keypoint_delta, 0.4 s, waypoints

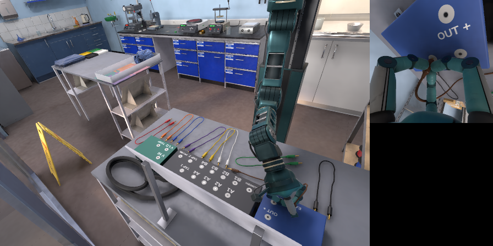R 265 610 308, 36 90 -25, 14 21 97, 8, tips 0 -14 136, 7 4 135, -13 7 137. Base. Camera 1503, -7 60 79, 99 12 0

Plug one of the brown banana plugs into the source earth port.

R501505499499504510497500494t500504498i500500499m506496496 B500500500
